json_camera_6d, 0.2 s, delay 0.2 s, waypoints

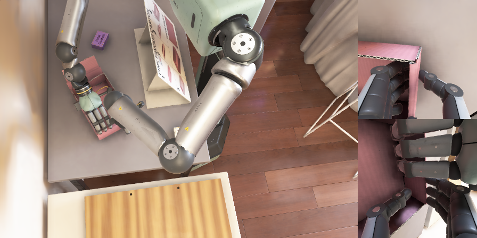R -299 27 1293, 34 84 42, 44 25 -86, 25, tips 0 -20 145, 23 23 147, 0 23 148, -23 23 147. L -229 24 1339, -15 31 94, 53 83 -19, 3, tips 0 9 142, 23 -12 145, 0 -12 145, -23 -11 146. Base. Camera 1285, 8 -39 -92
{"right": {"position": [-0.299, 0.027, 1.293], "rotation": [0.833, -0.475, 0.283, 0.438, 0.253, -0.863], "gripper": 0.025, "thumb": [0.000, -0.020, 0.145], "index": [0.023, 0.023, 0.147], "middle": [0.000, 0.023, 0.148], "ring": [-0.023, 0.023, 0.147]}, "left": {"position": [-0.229, 0.024, 1.339], "rotation": [0.837, -0.466, 0.286, 0.526, 0.830, -0.185], "gripper": 0.003, "thumb": [0.000, 0.009, 0.142], "index": [0.023, -0.012, 0.145], "middle": [0.000, -0.012, 0.145], "ring": [-0.023, -0.011, 0.146]}, "base": [0.000, 0.000, 0.000]}

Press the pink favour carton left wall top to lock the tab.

{"right": {"position": [-0.303, 0.029, 1.310], "rotation": [0.837, -0.475, 0.270, 0.437, 0.285, -0.853], "gripper": 0.010, "thumb": [0.000, -0.020, 0.144], "index": [0.023, 0.007, 0.143], "middle": [0.000, 0.008, 0.145], "ring": [-0.023, 0.008, 0.144]}, "left": {"position": [-0.232, 0.020, 1.339], "rotation": [0.833, -0.475, 0.283, 0.538, 0.815, -0.216], "gripper": 0.005, "thumb": [0.000, 0.010, 0.142], "index": [0.023, -0.013, 0.145], "middle": [0.000, -0.013, 0.145], "ring": [-0.023, -0.012, 0.146]}, "base": [0.000, 0.000, 0.001]}
